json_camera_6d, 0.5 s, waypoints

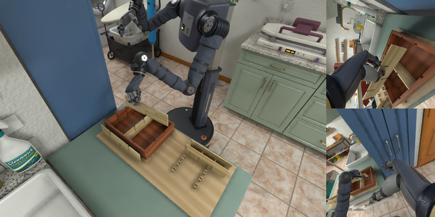R -187 -459 1033, 35 92 -16, -93 33 -16, 96, tips 15 -12 123, 21 106 124, 4 106 125, -13 107 122, -28 104 102. L -129 -31 921, 34 89 32, 77 -46 45, 0, tips 18 -43 123, 21 -59 124, 4 -56 122, -10 -40 66, -21 -39 60. Base. Camera 809, 1 -71 -70
{"right": {"position": [-0.187, -0.459, 1.033], "rotation": [0.092, -0.208, -0.974, -0.933, 0.325, -0.157], "gripper": 0.096, "thumb": [0.015, -0.012, 0.123], "index": [0.021, 0.106, 0.124], "middle": [0.004, 0.106, 0.125], "ring": [-0.013, 0.107, 0.122], "little": [-0.028, 0.104, 0.102]}, "left": {"position": [-0.129, -0.031, 0.921], "rotation": [-0.547, -0.095, 0.832, 0.767, -0.455, 0.453], "gripper": 0.000, "thumb": [0.018, -0.043, 0.123], "index": [0.021, -0.059, 0.124], "middle": [0.004, -0.056, 0.122], "ring": [-0.010, -0.040, 0.066], "little": [-0.021, -0.039, 0.060]}, "base": [0.000, 0.000, 0.000]}

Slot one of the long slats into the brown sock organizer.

{"right": {"position": [-0.187, -0.459, 1.033], "rotation": [0.092, -0.208, -0.974, -0.932, 0.325, -0.158], "gripper": 0.096, "thumb": [0.015, -0.012, 0.123], "index": [0.021, 0.106, 0.124], "middle": [0.004, 0.106, 0.125], "ring": [-0.013, 0.107, 0.122], "little": [-0.028, 0.104, 0.102]}, "left": {"position": [-0.143, -0.032, 0.933], "rotation": [-0.544, -0.091, 0.834, 0.768, -0.453, 0.452], "gripper": 0.000, "thumb": [0.019, -0.062, 0.114], "index": [0.021, -0.047, 0.120], "middle": [0.005, -0.048, 0.118], "ring": [-0.010, -0.040, 0.067], "little": [-0.021, -0.039, 0.060]}, "base": [0.000, 0.000, 0.000]}
